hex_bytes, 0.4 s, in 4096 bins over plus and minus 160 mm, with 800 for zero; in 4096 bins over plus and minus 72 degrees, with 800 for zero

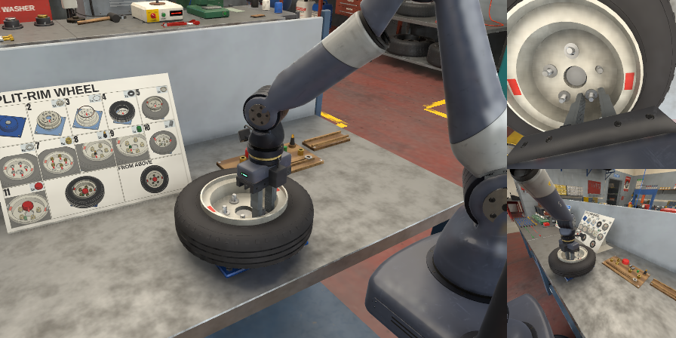R 28 498 733, 0 100 0, 69 0 72, 27. Base. Camera 573, 1 48 88, 100 -2 0

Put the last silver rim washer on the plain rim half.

80B8026BB800800800C1D800800800
